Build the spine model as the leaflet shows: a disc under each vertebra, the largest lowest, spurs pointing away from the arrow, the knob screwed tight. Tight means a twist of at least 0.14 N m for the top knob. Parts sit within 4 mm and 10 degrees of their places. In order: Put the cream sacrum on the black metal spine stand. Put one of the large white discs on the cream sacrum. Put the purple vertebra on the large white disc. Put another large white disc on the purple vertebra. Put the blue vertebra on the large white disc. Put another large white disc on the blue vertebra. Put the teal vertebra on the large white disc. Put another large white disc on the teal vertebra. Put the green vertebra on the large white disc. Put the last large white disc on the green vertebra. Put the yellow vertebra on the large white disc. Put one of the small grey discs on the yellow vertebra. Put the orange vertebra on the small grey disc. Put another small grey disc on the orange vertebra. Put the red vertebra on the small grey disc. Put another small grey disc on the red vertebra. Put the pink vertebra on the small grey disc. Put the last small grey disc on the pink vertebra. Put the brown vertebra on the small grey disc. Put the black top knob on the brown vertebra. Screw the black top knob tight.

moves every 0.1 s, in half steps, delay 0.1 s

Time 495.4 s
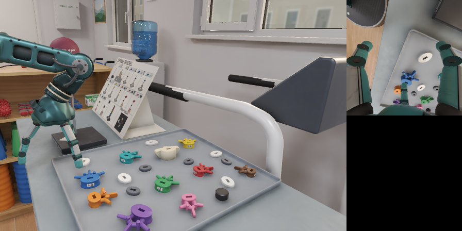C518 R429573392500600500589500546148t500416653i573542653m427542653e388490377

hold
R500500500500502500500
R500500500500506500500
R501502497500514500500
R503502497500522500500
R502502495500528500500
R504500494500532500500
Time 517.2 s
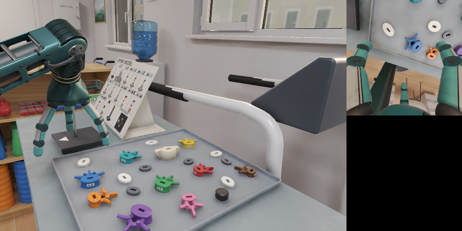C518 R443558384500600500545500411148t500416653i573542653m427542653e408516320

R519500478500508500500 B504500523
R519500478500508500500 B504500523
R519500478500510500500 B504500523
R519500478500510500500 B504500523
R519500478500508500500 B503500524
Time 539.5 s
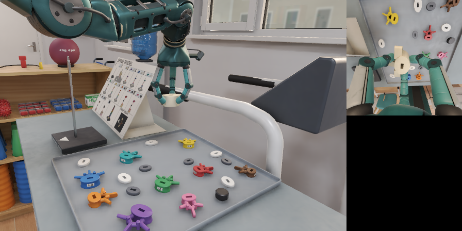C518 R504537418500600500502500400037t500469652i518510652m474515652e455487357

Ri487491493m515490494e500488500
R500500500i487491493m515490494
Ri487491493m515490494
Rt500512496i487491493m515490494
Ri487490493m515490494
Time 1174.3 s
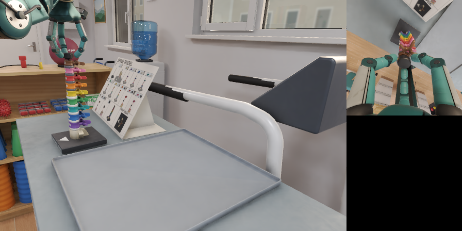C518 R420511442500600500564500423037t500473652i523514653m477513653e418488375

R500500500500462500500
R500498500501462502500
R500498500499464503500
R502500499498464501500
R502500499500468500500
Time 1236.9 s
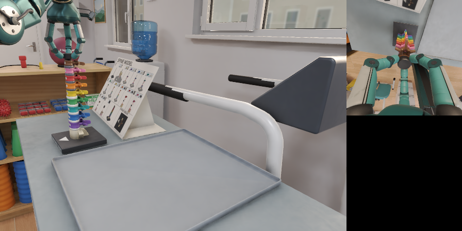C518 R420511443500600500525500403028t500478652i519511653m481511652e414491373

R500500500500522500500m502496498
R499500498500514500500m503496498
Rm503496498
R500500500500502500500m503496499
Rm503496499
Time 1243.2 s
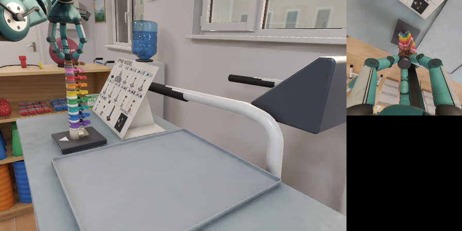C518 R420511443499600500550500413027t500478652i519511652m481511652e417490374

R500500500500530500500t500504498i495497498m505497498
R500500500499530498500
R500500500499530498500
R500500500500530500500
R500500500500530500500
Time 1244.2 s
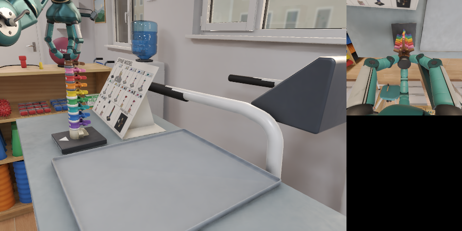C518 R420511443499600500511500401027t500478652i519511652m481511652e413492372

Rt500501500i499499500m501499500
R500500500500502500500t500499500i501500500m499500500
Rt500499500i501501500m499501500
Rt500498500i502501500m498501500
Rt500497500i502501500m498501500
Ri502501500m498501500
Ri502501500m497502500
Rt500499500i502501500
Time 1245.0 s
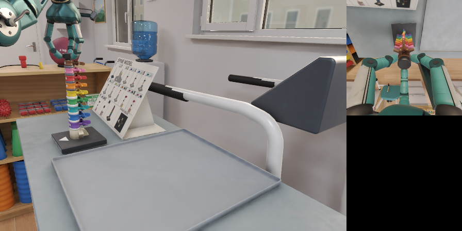C518 R420511443499600500510500400034t500474652i522513653m478512652e413492372

hold
R500500500500498500500
R500500500500492500500
R502498499500484500500
R502498499500474500500
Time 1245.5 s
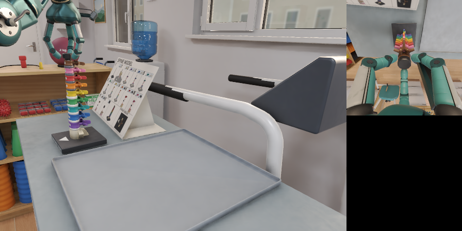C518 R420511443500600500514500401038t500473652i523514653m476514653e413492372

R500500500500468500500
R500500500500464500500
R500500500500462500500
R502500499500462500500
R500500500501464502500
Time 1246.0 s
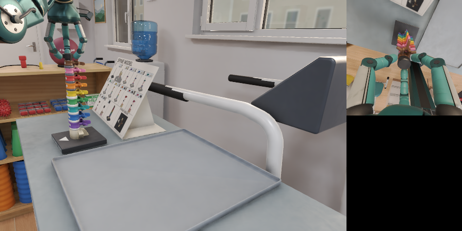C518 R420511443500600499543499410038t500473652i524514653m476514653e415491373

R500498500501464502500
R502498499500462500500
R500500500500462500500
R500500500500464500500
R500500500500464500500
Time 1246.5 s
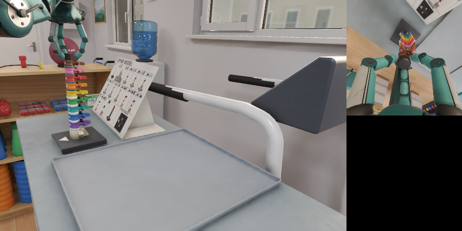C518 R420511443500600500571500430038t500473652i524514653m476514653e418488375

R500500500500464500500
R500500500500464500500
R500500500500464500500
R500498500500470500500
R500500500498480501500
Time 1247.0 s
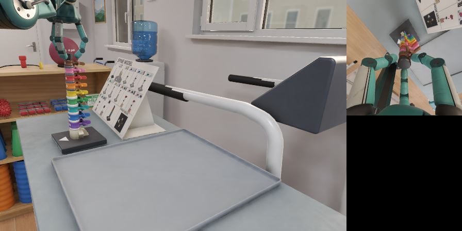C518 R420511443500600500590500456038t500473652i524514653m476514653e420484378

R500500500498490501500
hold
hold
Rt500502500i497498500m503499500
Rt500504500i495497500m504497500
Rt500504500
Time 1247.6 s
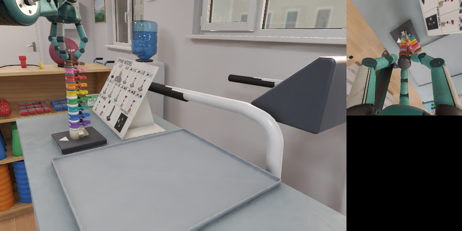C518 R420511443500600499593500463035t500474652i522513653m477513653e421482379

Rt500504500i495497500m505497500
Rt500504500i499500500m505497500
Rt500501500i498499499m501499499
Rt500503498i494496497m505497497
Rt500506497i490494495m508495495
hold
R500500500500504500500t500505498i492495496m508496497
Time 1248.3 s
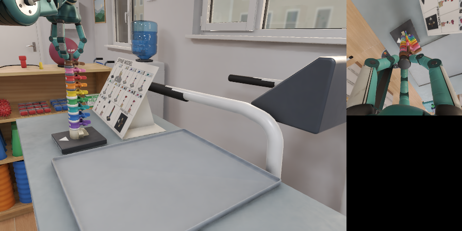C518 R420511443500600499593500463027t500478652i519511652m481511652e421482379

R500498500500508500500
R500498500500518500500
R500500500500526500500
R500498500502530499500
R499498498502532499500
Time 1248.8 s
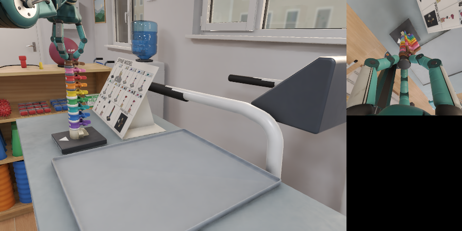C518 R420512443500600499588500452027t500478652i518511652m481511652e420484378

R499500498500532500500
R500500500500530500500
R500498500500530500500
R500498500500530500500
R500500500500532500500
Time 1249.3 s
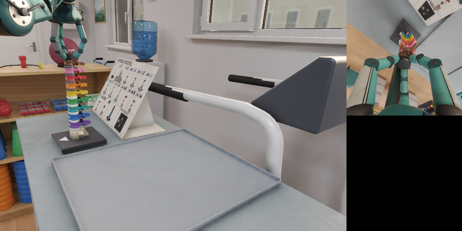C518 R420511443500600499571500429027t500478652i519511652m481511652e418487375

R500500500502532499500
R500498500502530499500
R500498500500530500500
R500500500500530500500
R500500500500530500500
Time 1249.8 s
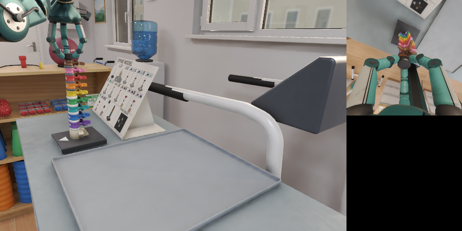C518 R420511443500600500548500412027t500478652i519511652m481511652e416490374

R500498500500532500500
R500500500499530498500
R500500500499530498500
R500498500500530500500
R500498500500522500500
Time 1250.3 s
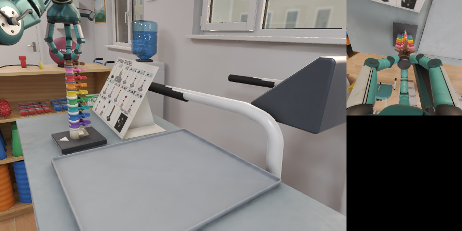C518 R420511443500600500522500402027t500478652i519511652m481511652e414492373

R500500500500514500500
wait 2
Ri494496497m506496497
Rt500501499i498499499m502499499
Rt500499500i501500500m499500500
Rt500498500i501501500m499501500
Rt500498500i502501500m498501500
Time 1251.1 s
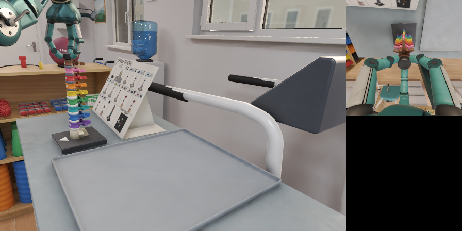C518 R420511443499600500510500401030t500477652i520511652m480512653e413492372

Rt500497500i502501500m498501500
Rt500498500i502501500m498501500
Rt500498500i502501500m497501500
Ri502501500
R499500498500494500500
R499500498500484500500
R500500500500474500500t500499501
R502500499500468500500
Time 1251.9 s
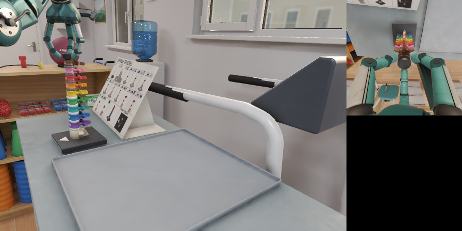C518 R420511443500600500515500401037t500473652i523513652m476514653e413492372

R502500499500464500500
R500498500500462500500
R500498500500462500500
R500500500500464500500
R502500499500464500500
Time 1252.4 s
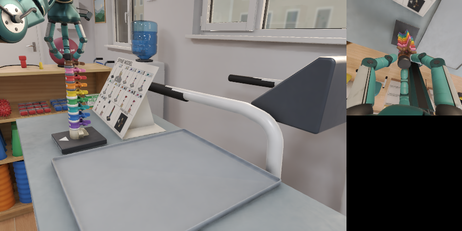C518 R420511443500600500546500411038t500472653i523513652m476514653e416490373

R502500499501462502500
R501500502501462502500
R500500500500464500500
R500500500500464500500
R500500500500464500500
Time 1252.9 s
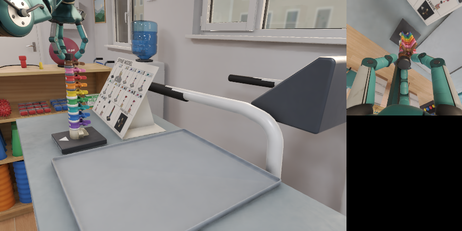C518 R420512443500600500573500432038t500472653i523513652m476514653e419487375

R500500500500464500500
R500500500500464500500
R500498500498470501500
R500500500498480501500
R500500500500490500500
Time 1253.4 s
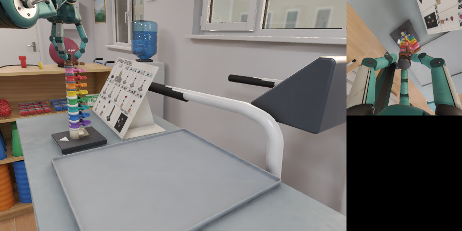C518 R420512443500600500591500458038t500472653i523513652m476514653e420483378

hold
hold
R499500498
Rt500504500i498499500m503498500
Rt500506500i496498500m505497500
Rt500506500
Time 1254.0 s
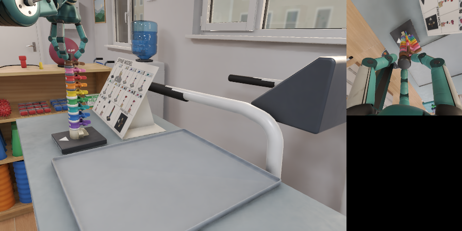C518 R420512443500600500593500462037t500473653i523513652m477513653e421482379

Rt500506500i496497500m505497500
Rt500501500i496497500m505497500
Rt500503499i498499499m503498499
Rt500506497i494496497m507496496
Rt500510495i490494494m510494494
Rt500511495i489493494m511493494
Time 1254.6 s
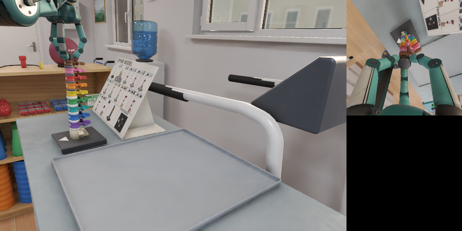C518 R420512443500600500593500462027t500478653i519511653m481511653e421482379

R502500499500504500500t500510496
R502498499500508500500
R502498499500518500500
R502500499500526500500
R502500499500530500500
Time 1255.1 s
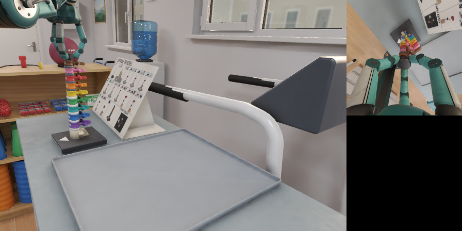C518 R420512443500600500589500454026t500479653i519511652m482511652e420483378

R502498499500532500500
R502498499500532500500
R502500499500530500500
R502500499502530499500
R501498497502530499500
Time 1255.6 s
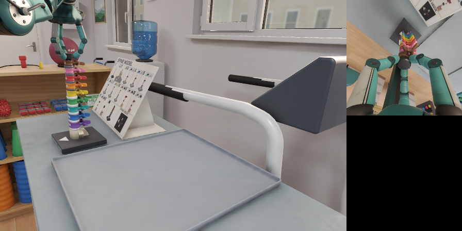C518 R420512443500600499573500431026t500479653i519511652m482511652e419487376

R502498499500532500500
R502500499500532500500
R502498499500530500500
R502498499499530498500
R502500499499530498500
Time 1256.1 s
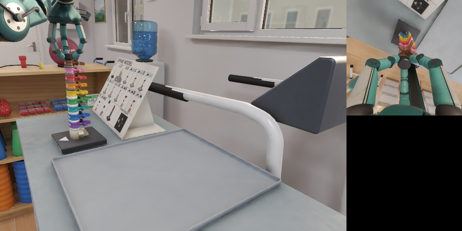C518 R420512443499600500550500414026t500479653i519511652m482511652e417490374

R502500499500530500500
R502498499500530500500
R502498499500532500500
R502500499500532500500
R502498499502530499500
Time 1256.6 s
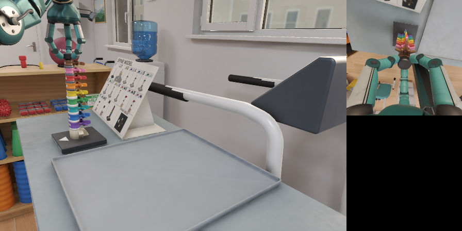C518 R420512443499600500524500403026t500479653i519511652m481511652e414491373

R501498497499522498500
R501500497499514498500
hold
hold
Rt500507497i493496497m508495496
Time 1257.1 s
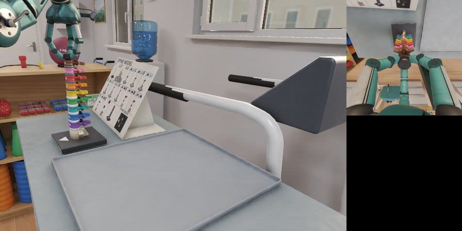C518 R420512443500600500510500400026t500479653i519511652m482511652e413492372

Rt500502499i498498499m503498499
Rt500499500i501500500m499500500
Rt500499500i501501500m499501500
Rt500499500i502501500m498501500
Rt500498500i502501500m498501500
R500500500t500496500i503502500m497502500
Ri502501500
hold
